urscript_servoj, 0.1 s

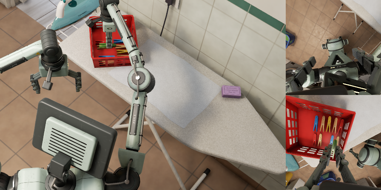R joints 116 16 -111 38 116 -102 110, 705 -196 1005, 0 0 -100, -100 0 0, 13. L joints 144 16 -81 80 -38 115 -98, 333 -5 1218, 0 0 -100, 0 -100 0, 116. Torso joints 267. Camera -446 -124 2397, 53 -11 -84, -10 -99 7
servoj([2.0307, 0.2752, -1.9401, 0.6589, 2.0239, -1.7780, 1.9212]) # right
rq_move(226) # right
servoj([2.5080, 0.2727, -1.4184, 1.4048, -0.6577, 2.0134, -1.7138]) # left
rq_move(0) # left
set_torso([0.267])

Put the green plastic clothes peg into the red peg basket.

servoj([2.0265, 0.2702, -1.9394, 0.6490, 2.0230, -1.7790, 1.9166]) # right
rq_move(238) # right
